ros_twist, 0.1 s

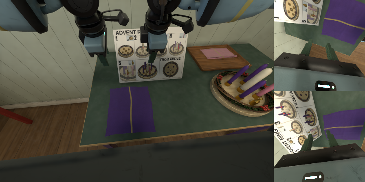R 527 -95 271, 30 0 -95, -95 0 -30, 46. L 526 79 272, 29 0 -96, -96 1 -29, 46. Base. Head -6 54. Camera 181 -7 515, 58 -6 -81, -10 -99 0

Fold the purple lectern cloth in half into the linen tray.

right_twist: {linear: {x: -0.046, y: 0.006, z: -0.090}, angular: {x: 0.02, y: 0.17, z: 0.00}}
right_gripper: {position: 0.046}
left_twist: {linear: {x: -0.036, y: 0.006, z: -0.090}, angular: {x: 0.02, y: 0.17, z: 0.00}}
left_gripper: {position: 0.046}
cmd_vel: {linear: {x: 0.000, y: 0.000}, angular: {z: 0.00}}
head: {pan: 0.00, tilt: 0.00}
